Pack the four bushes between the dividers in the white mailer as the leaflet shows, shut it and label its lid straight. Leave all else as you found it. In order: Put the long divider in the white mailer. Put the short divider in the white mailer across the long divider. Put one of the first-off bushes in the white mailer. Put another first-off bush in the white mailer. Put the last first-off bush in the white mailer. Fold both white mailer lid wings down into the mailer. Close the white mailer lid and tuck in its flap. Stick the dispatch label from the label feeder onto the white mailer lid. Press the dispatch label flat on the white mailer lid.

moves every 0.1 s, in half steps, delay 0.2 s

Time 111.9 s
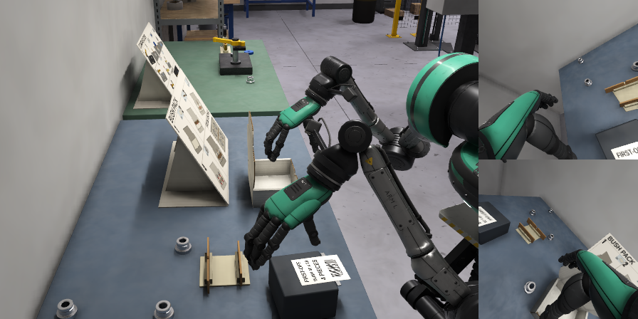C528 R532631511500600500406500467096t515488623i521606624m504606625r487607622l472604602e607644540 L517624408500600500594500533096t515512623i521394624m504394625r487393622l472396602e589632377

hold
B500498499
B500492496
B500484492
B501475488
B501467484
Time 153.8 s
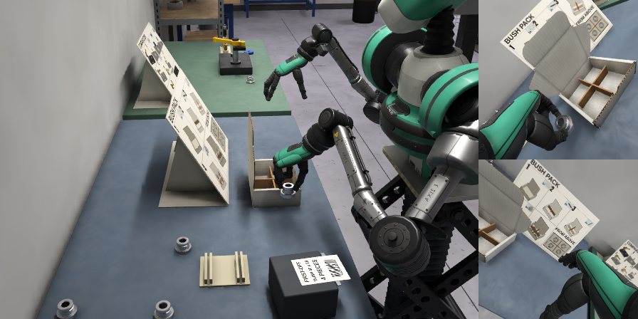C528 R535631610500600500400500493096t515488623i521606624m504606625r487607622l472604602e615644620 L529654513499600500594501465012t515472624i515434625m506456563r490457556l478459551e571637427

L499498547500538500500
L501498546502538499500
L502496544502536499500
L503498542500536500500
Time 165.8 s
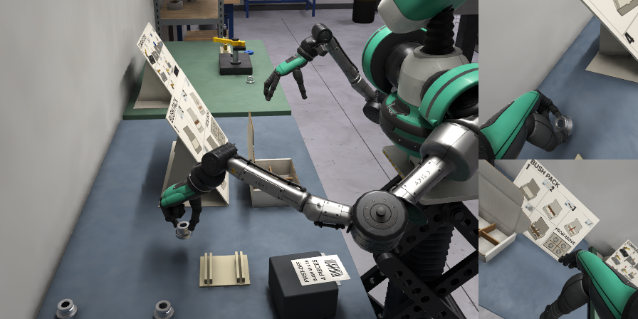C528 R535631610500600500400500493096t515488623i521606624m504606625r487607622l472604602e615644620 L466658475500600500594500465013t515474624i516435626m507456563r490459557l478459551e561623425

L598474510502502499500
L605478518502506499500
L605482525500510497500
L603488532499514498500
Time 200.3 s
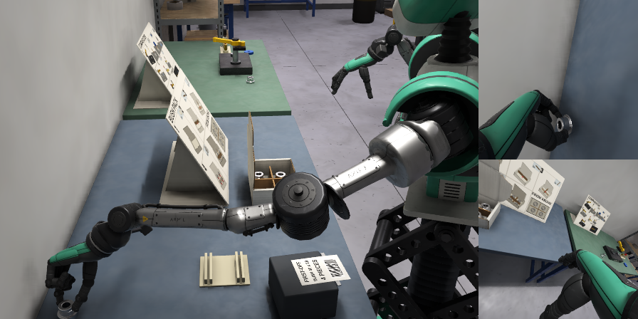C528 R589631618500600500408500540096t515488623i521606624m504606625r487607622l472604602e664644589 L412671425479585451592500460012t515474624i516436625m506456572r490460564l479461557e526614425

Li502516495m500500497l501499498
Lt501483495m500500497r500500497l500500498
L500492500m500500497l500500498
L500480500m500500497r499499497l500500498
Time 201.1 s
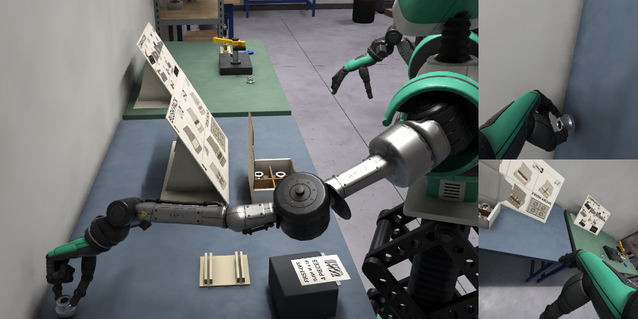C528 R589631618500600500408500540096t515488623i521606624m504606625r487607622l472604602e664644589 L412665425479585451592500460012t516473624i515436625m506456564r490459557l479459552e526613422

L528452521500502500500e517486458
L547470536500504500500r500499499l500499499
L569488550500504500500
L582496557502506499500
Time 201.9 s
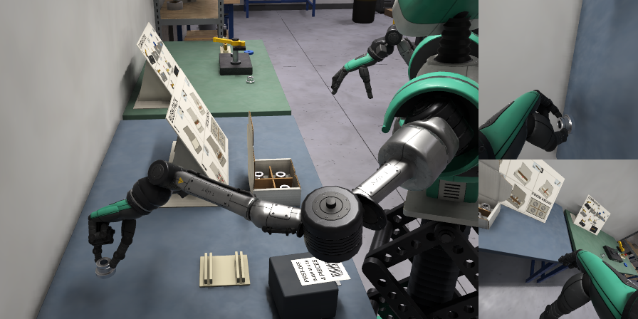C528 R589631618500600500408500540096t515488623i521606624m504606625r487607622l472604602e664644589 L435653441475585453589501455012t516473624i516436626m506455563r490458556l478458551e537609403

L592496562502506499500
L593492564500506500500
L594492565499506498500
L592494567500506497500e503496497
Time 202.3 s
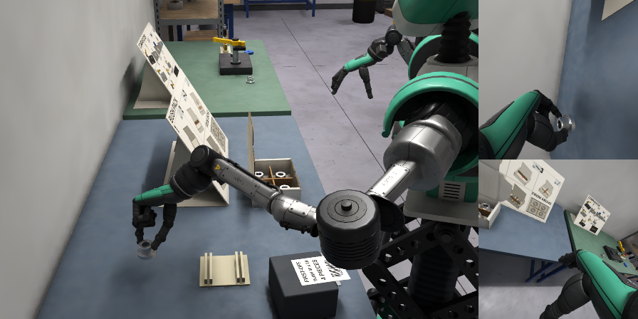C528 R589631618500600500408500540096t515488623i521606624m504606625r487607622l472604602e664644589 L454652454473585454587501450012t516473624i516436626m506455563r490458556l478458551e541607398

L588496565500506497500
L586492562500506500500
L589492562499506498500
L590490564500506497500
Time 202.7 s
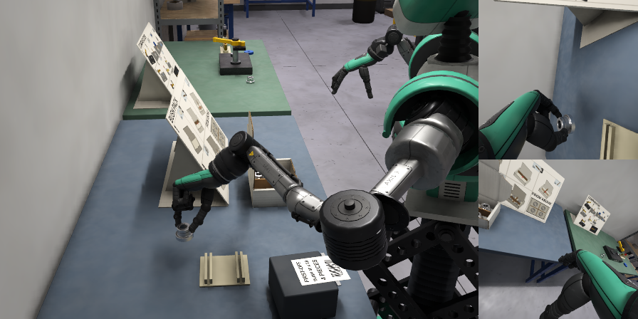C528 R589631618500600500408500540096t515488623i521606624m504606625r487607622l472604602e665644588 L473651467471585455584501447012t516473624i516436626m506455563r490458556l478458551e542607397

L587494560500506497500
L580498554500506500500
L564498544500504500500
L548498531
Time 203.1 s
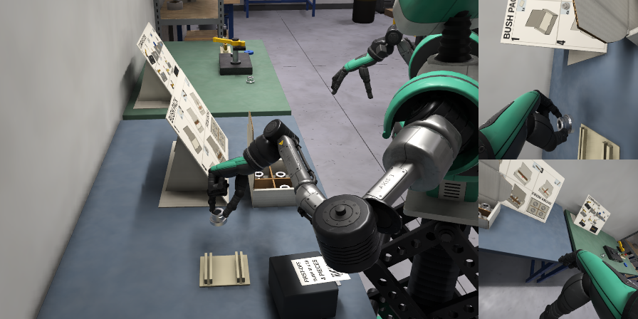C528 R589631618500600500408500540096t515488623i521606624m504606625r487607622l472604602e665644588 L490650479469585457582500443012t516473624i516436626m506455563r490458556l478458551e540612402

L529498517499502498500
L512500508
hold
hold
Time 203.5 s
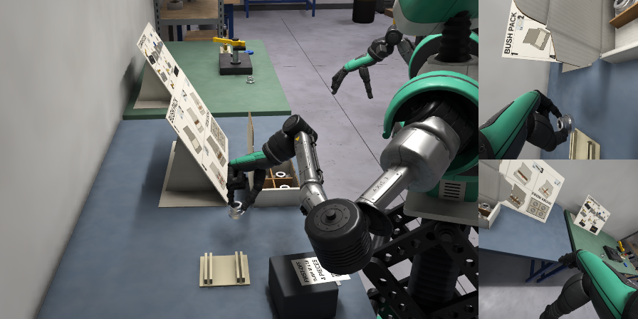C528 R589631618500600500408500540096t515488623i521606624m504606625r487607622l472604602e665644589 L497650483469585457581500442012t516473624i516436626m506455563r490458556l478458551e539616405

L500498500
hold
L498498501 B500499501
L496500501e496492498 B499498502
L494500502500502500500 B498497504
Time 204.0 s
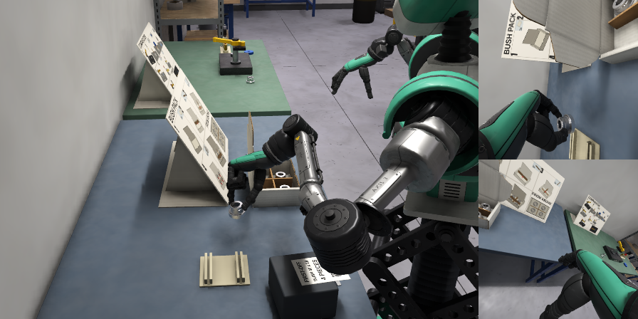C528 R589631618500600500408500540096t515488623i521606624m504606625r487607622l472604602e665644588 L497650483469585457581500442012t516473624i516436626m506455563r490458556l478458551e538616405

L494498502 B498496505
L493498503500502500500 B498495506
L489498506500504500500 B498494507
L487500506 B497494509
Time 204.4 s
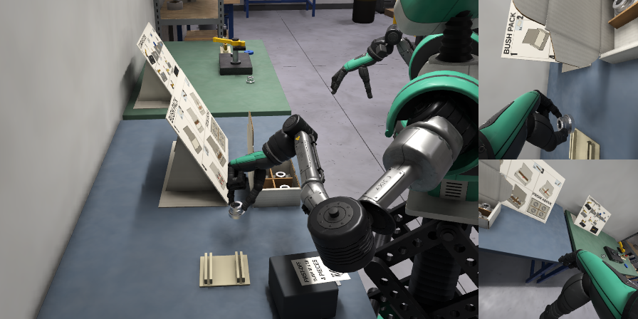C528 R589631618500600500408500539096t515488623i521606624m504606625r487607622l472604602e665644590 L497650483469585457581500442012t516473624i516436626m506455563r490458556l478458551e540615405

L487498506501504502500 B496493510
L485498504501504502500 B496492511
L485498504500506500500 B496490512
L482498507500506500500 B495489513
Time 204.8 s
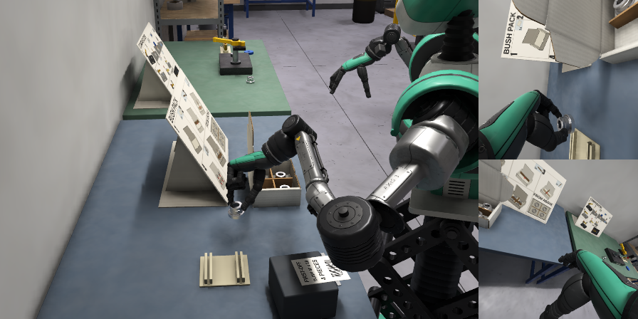C528 R588631620500600500407500537096t515488623i521606624m504606625r487607622l472604602e664644593 L497650483469585457581500442012t516473624i516436626m506455563r490458556l478458551e544615405

L479500509500506500500 B495489514
L479498509500506500500 B495488515
L476498509500506500500 B495488516
L475498510500506500500t502484496r500499500 B494487517
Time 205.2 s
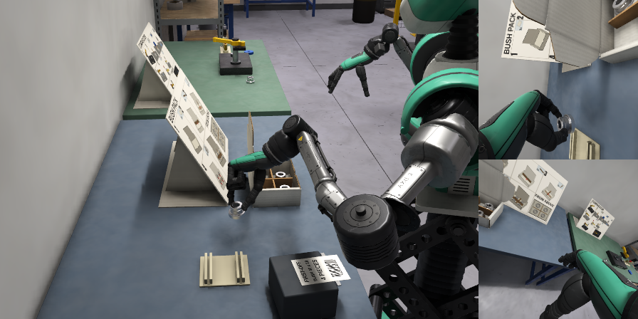C528 R587631622500600500405500533096t515488623i521606624m504606625r487607622l472604602e664644599 L497650483469585457581500441012t516473624i516436626m506455563r490458556l478458551e552615407

L475498510501506502500 B494486518
L473500509501508502500 B493485518
L475498510500508500500 B493485519
L475498510500508500500 B493485519
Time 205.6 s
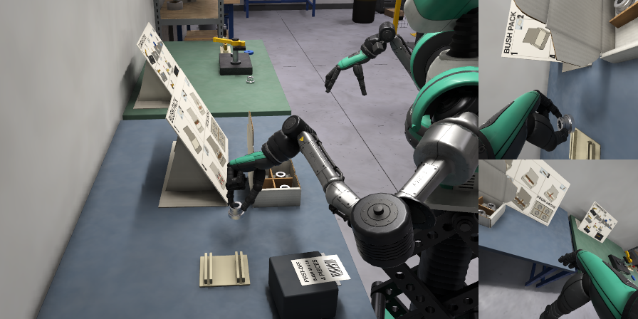C528 R585631624500600500404500528096t515488623i521606624m504606625r487607622l472604602e664644605 L497650483469585457581500442012t516473624i516436626m506455563r490457556l478458551e560615409

L472498510500508500500 B493485520
L469500510500508500500 B493484520
L470500511500508500500 B493484521
L470498511501508502500 B493483521
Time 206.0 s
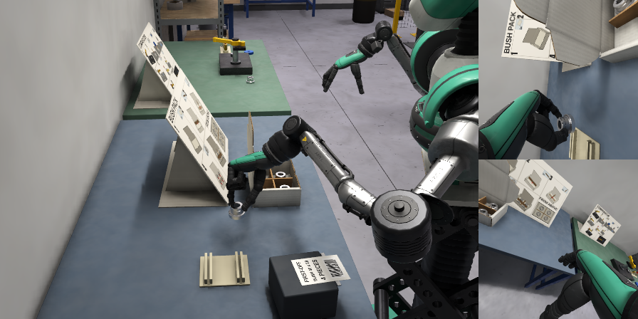C528 R583631627500600500403500522096t515488623i521606624m504606625r487607622l472604602e663644612 L497650482469585457581500442012t516473624i516436626m506455563r490457556l478458551e568616413

L469498512501508502500 B493483521
L470498511500508500500 B493483521
L472498513500510500500 B493484522
L469500510500508500500 B493484522
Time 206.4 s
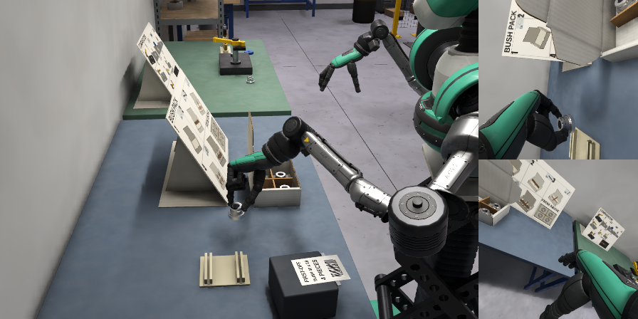C528 R581631629500600500401500517096t515488623i521606624m504606625r487607622l472604602e661644618 L497650482469585457582500442012t516473624i516436626m506455563r490457556l478458551e574616416

L469500510501508502500 B492484521
L470498511501508502500 B492484520
L472498510500508500500 B493483521
L472498513500508500500 B493484520
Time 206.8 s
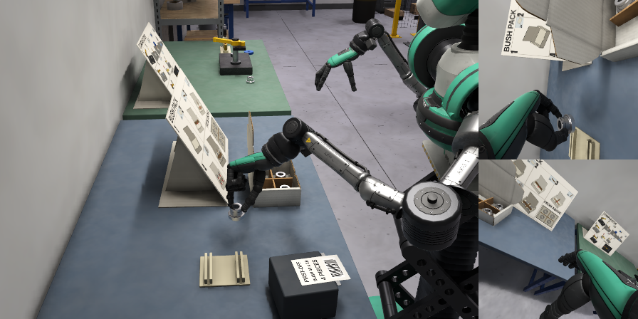C528 R578631632500600500401500510096t515488623i521606624m504606625r487607622l472604602e659644627 L497650482470585457582500442012t516473624i516436626m506455563r490457556l478458551e584617423

L470500511500508500500 B493484520
L472498510501508502500 B494485519
L474498506501508502500 B494485519
L475498510500508500500 B494487518
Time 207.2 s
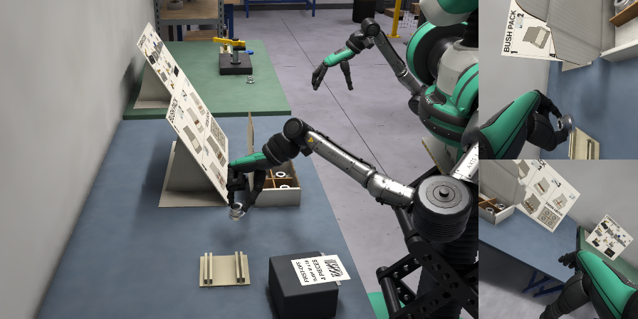C528 R576631634500600500400500505096t515488623i521606624m504606625r487607622l472604602e657644632 L497650482470585457582500442012t516473624i516436626m506455563r490457556l478458551e589618427

L476498509500506500500 B494487517
L478498508500506500500 B494487516
L478500508500506500500 B494487515
L479498506500506503500 B495489515
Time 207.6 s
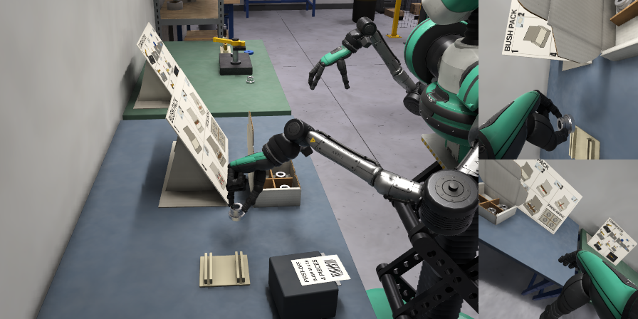C528 R573631636500600500400500500096t515488623i521606624m504606625r487607622l472604602e654644640 L497650481470585457582500443012t516473624i516436625m506455563r490457556l478458551e595618434

L481498508500506503500 B495490514
L481500505500504500500 B496490513
L484498505500504500500 B496491511
L485498504500504500500 B496492510
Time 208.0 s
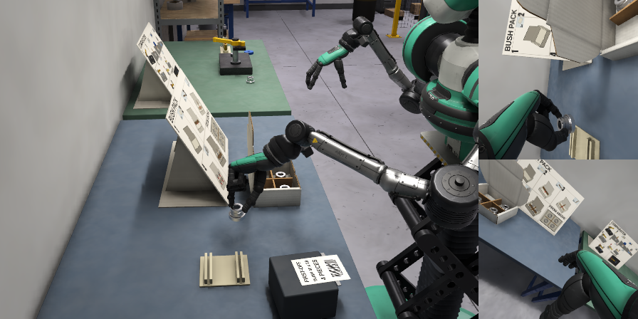C528 R571631637500600500400500496096t515488623i521606624m504606625r487607622l472604602e652644644 L497650481470585457582500443012t516473624i516436625m506455563r490457556l478458551e599618439

L488500504500504500500e491492502 B496493509
L491498502 B497493508
L491498502500502500500 B498495507
L491500502t500484495i502517494 B498496506
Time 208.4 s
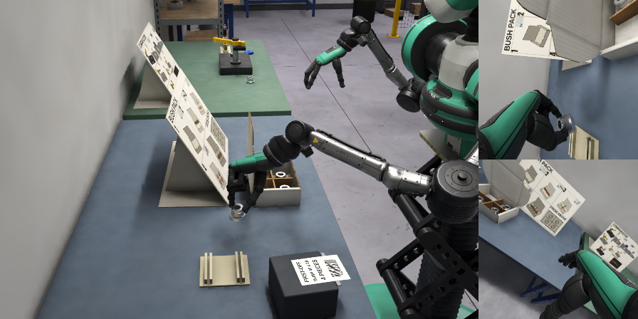C528 R570631638500600500400500493096t515488623i521606624m504606625r487607622l472604602e650644647 L497650481470585456582500443012t516473624i516436625m506455563r490457556l478458551e601617442

L493500501500502500500 B499497504
L496498501 B499497503
hold
hold
